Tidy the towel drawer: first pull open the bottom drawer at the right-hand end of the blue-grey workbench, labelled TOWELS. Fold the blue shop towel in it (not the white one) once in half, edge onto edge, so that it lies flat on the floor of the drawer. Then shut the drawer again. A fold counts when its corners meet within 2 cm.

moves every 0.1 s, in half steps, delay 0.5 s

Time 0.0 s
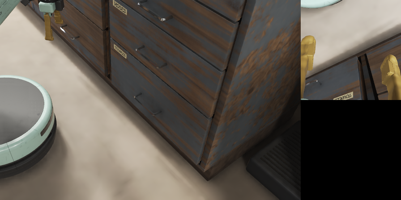C544 R424671513500600500512500599100e415563504

hold
R500502500
R500510500e500510500
R500518500e500518500
R500528500e500528500
R500536500e500536500
R500544500e500544500
R500550500e502550501
R500552500e504552502
R500546500e502546501
R500542500e500542500
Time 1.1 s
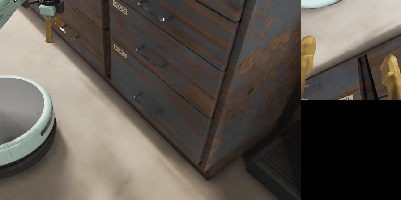C544 R424676513500600500512500599100e415569504

R500542500e500542500
R500542500e500542500
R500540500e500540500
R501538498e500538500
R501538498e500538500
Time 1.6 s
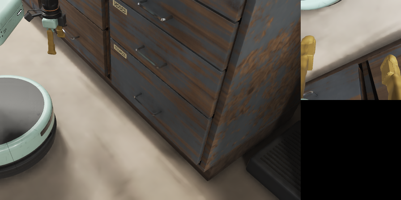C544 R424689513500600500512500599100e416581504

R500538500e500538500
R500538500e500538500
R500538500e500538500
R500538500e500538500
R500536500e498536499
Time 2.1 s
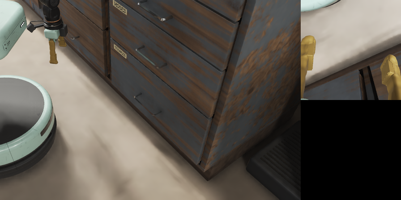C544 R424700513500600500512500599100e416592504

R498538499e498538499
R498542499e500542500
R500542500e500542500
R502542501e500542500
R500540500e500540500
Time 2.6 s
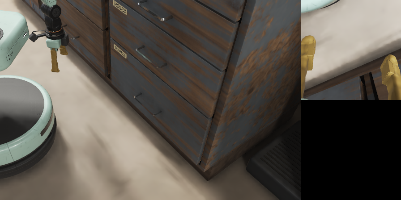C544 R424710513500600500512500599100e416602504

R500538500e500538500
R500538500e500538500
R500538500e500538500
R500538500e500538500
R500538500e500538500
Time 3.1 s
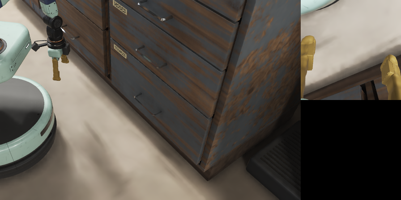C544 R424721513500600500512500599100e416613504

R500534500e498536499
R500528500e495528496
R500518500e497520497
R500508500e499510497
hold
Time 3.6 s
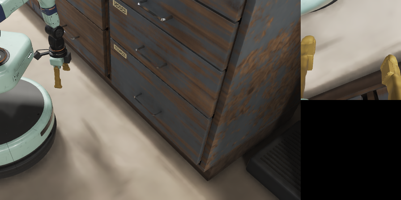C544 R424731513500600500512500599100e416623504

hold
hold
R517502497504504495497
R536500492509510491489
R548500491509512489500
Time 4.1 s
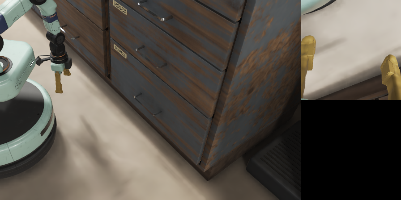C544 R424736513500600500512500599100e415628504

R554500491510512487500
R560500489511514485500
R572498486514518482486
R585496481518522480485
R589494472521522479500
R590490466521522479494
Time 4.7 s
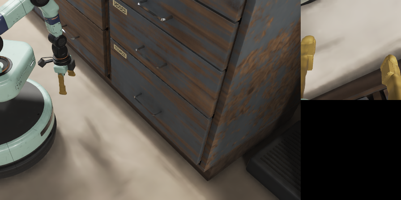C544 R431736512506600505518493598100e419628500

R588484460522522479500
R585480452524522480493
R581476446526522481500
R577472440528520482494
R576470433528518482500
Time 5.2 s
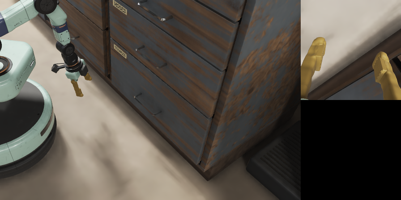C544 R451735507524595518532474591070e427630489

R573468430530518483495
R570466426529518484500
R569464424529518484494
R567464423531518485500
R567464423531516485495
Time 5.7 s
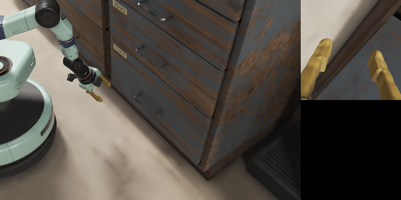C544 R472729494543584534542448575055e433631470

R571472433529516484500
R575484450526516485500
R572504482520514489500
R560520514512510492500
R547526528
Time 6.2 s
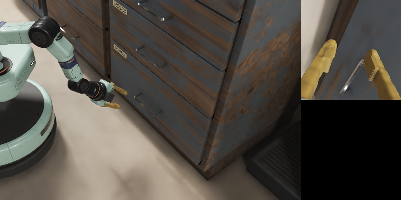C544 R490720474559565547543425550040e432637451

R535524524502504496461
R523516517
hold
R505502504
hold
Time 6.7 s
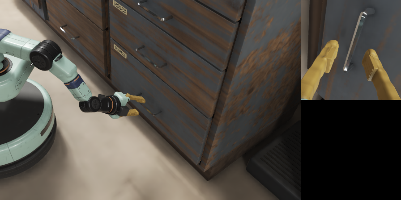C544 R507720468569551551540414531039e434654450

hold
R498502499
hold
hold
hold
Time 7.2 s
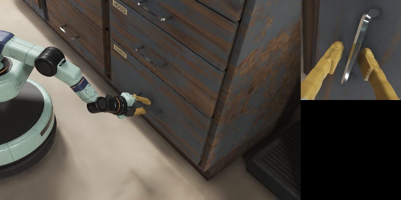C544 R512722471571549550539413530003e434658452

R487502490
R472502479
R455502464
R440502453
R427502443
R419502437
R415502436
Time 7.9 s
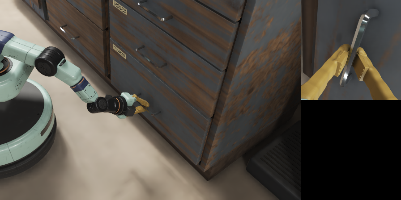C544 R510723470571549550539413531002e434657451

R415502436
R415502436
R415502436
R415502436
R417502436
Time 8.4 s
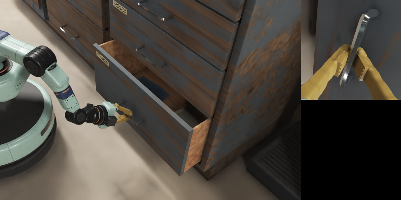C544 R491723455571549550538413531002e429649438

R425502442
R438502453
R456502467
R471502481
R482502487
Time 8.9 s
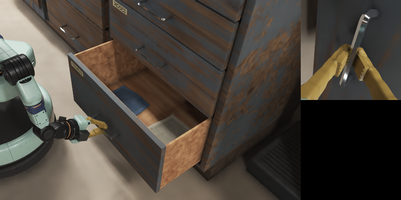C544 R470723439571549551538413531002e416647424

R484502491
hold
R493502497
hold
hold
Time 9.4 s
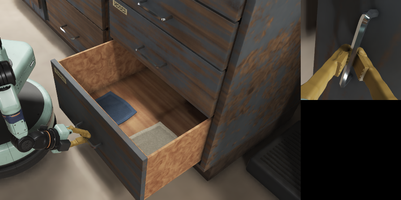C544 R460723431571549550539413531002e408647419

hold
R496502498499500502530
hold
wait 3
R500500500
R493492492
